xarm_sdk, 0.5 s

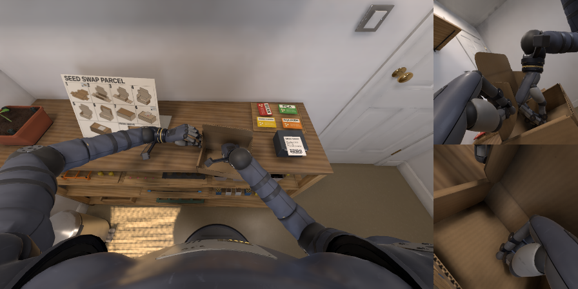R 460 -41 835, 0 1 -100, 98 17 0, 0, tips 12 50 120, 21 46 124, 2 48 123, -12 51 122, -27 53 109. L 480 76 933, -5 -80 -60, 1 60 -80, 0, tips 13 -49 121, 21 -47 124, 5 -52 125, -13 -51 122, -28 -53 109. Base. Head 0 56. Camera 120 1 1467, 56 0 -83, 0 -100 0
right.set_servo_cartesian([459.7, -41.2, 835.4, 179.9, -0.4, 100.0])
right.set_gripper_position(0)
right.move_thumb(12.3, 50.2, 120.5)
right.move_index(20.6, 45.9, 123.5)
right.move_middle(2.2, 48.3, 123.2)
right.move_ring(-12.5, 50.9, 121.8)
right.move_little(-27.1, 52.6, 109.2)
left.set_servo_cartesian([480.4, 75.8, 933.1, -126.9, -1.1, 177.1])
left.set_gripper_position(0)
left.move_thumb(12.5, -49.5, 120.9)
left.move_index(20.8, -46.8, 124.2)
left.move_middle(5.1, -52.3, 125.3)
left.move_ring(-12.7, -50.6, 121.5)
left.move_little(-27.7, -53.1, 109.3)
base.move(0.0, 0.0, 0.0)
head.move(0.0, 55.9)

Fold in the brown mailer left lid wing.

right.set_servo_cartesian([457.5, -42.3, 825.3, 180.7, -0.3, 100.1])
right.set_gripper_position(2)
right.move_thumb(20.6, 78.3, 102.5)
right.move_index(18.9, 28.6, 114.4)
right.move_middle(5.2, 40.1, 119.5)
right.move_ring(-12.5, 51.3, 122.0)
right.move_little(-27.0, 52.7, 109.2)
left.set_servo_cartesian([475.9, 61.7, 932.6, -123.4, -0.2, 187.3])
left.move_thumb(20.8, -79.1, 101.5)
left.move_index(18.9, -28.5, 113.6)
left.move_middle(5.3, -41.2, 118.8)
left.move_ring(-12.7, -50.5, 121.5)
left.move_little(-27.5, -53.8, 109.3)
